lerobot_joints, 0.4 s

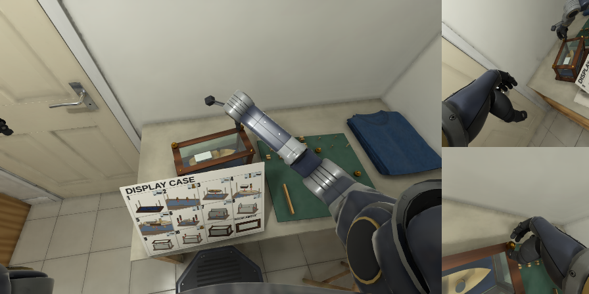R joints 24 43 -62 80 3 -86 66, 582 -160 987, 0 0 -100, 86 -51 0, 25, tips 15 27 125, 24 66 125, 7 66 125, -10 40 66, -21 39 59. L joints 95 67 -45 102 99 -94 -28, 377 412 1259, 18 -11 -98, -85 49 -21, 66, tips 15 -6 125, 21 -87 125, 4 -87 125, -12 -88 122, -27 -89 109. Torso joints 728. Base. Head -9 56. Camera 103 -9 1576, 54 -8 -83, -15 -99 0
{"right_j1.pos": 23.8, "right_j2.pos": 42.9, "right_j3.pos": -61.7, "right_j4.pos": 80.0, "right_j5.pos": 3.5, "right_j6.pos": -86.4, "right_j7.pos": 66.3, "right_grip.pos": 26, "right_thumb_x.pos": 15.1, "right_thumb_y.pos": 26.7, "right_thumb_z.pos": 124.6, "right_index_x.pos": 23.6, "right_index_y.pos": 66.4, "right_index_z.pos": 124.9, "right_middle_x.pos": 6.6, "right_middle_y.pos": 66.3, "right_middle_z.pos": 125.3, "right_ring_x.pos": -9.6, "right_ring_y.pos": 40.1, "right_ring_z.pos": 65.8, "right_little_x.pos": -21.3, "right_little_y.pos": 39.3, "right_little_z.pos": 59.3, "left_j1.pos": 94.5, "left_j2.pos": 67.2, "left_j3.pos": -44.9, "left_j4.pos": 101.6, "left_j5.pos": 99.3, "left_j6.pos": -94.3, "left_j7.pos": -27.5, "left_grip.pos": 69, "left_thumb_x.pos": 15.2, "left_thumb_y.pos": -6.4, "left_thumb_z.pos": 124.8, "left_index_x.pos": 21.5, "left_index_y.pos": -87.2, "left_index_z.pos": 125.4, "left_middle_x.pos": 4.1, "left_middle_y.pos": -87.4, "left_middle_z.pos": 125.4, "left_ring_x.pos": -12.4, "left_ring_y.pos": -87.7, "left_ring_z.pos": 121.6, "left_little_x.pos": -27.1, "left_little_y.pos": -88.7, "left_little_z.pos": 109.3, "t1.pos": 728.0, "forward.pos": 0.0, "left.pos": 0.0, "turn_left.pos": 0.0, "pan.pos": -8.5, "tilt.pos": 56.5}

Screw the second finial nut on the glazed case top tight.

{"right_j1.pos": 41.1, "right_j2.pos": 44.6, "right_j3.pos": -68.4, "right_j4.pos": 82.8, "right_j5.pos": 34.0, "right_j6.pos": -63.4, "right_j7.pos": 12.3, "right_grip.pos": 25, "right_thumb_x.pos": 15.3, "right_thumb_y.pos": 26.8, "right_thumb_z.pos": 124.7, "right_index_x.pos": 23.6, "right_index_y.pos": 66.5, "right_index_z.pos": 124.9, "right_middle_x.pos": 6.6, "right_middle_y.pos": 66.4, "right_middle_z.pos": 125.2, "right_ring_x.pos": -9.6, "right_ring_y.pos": 39.9, "right_ring_z.pos": 65.8, "right_little_x.pos": -21.0, "right_little_y.pos": 39.1, "right_little_z.pos": 59.4, "left_j1.pos": 94.5, "left_j2.pos": 67.1, "left_j3.pos": -45.0, "left_j4.pos": 101.5, "left_j5.pos": 99.1, "left_j6.pos": -94.2, "left_j7.pos": -27.6, "left_grip.pos": 69, "left_thumb_x.pos": 15.2, "left_thumb_y.pos": -6.4, "left_thumb_z.pos": 124.8, "left_index_x.pos": 21.5, "left_index_y.pos": -87.0, "left_index_z.pos": 125.4, "left_middle_x.pos": 4.1, "left_middle_y.pos": -87.7, "left_middle_z.pos": 125.3, "left_ring_x.pos": -12.1, "left_ring_y.pos": -88.1, "left_ring_z.pos": 121.6, "left_little_x.pos": -27.5, "left_little_y.pos": -89.7, "left_little_z.pos": 109.0, "t1.pos": 728.4, "forward.pos": 0.0, "left.pos": 0.0, "turn_left.pos": 0.0, "pan.pos": -8.5, "tilt.pos": 56.5}
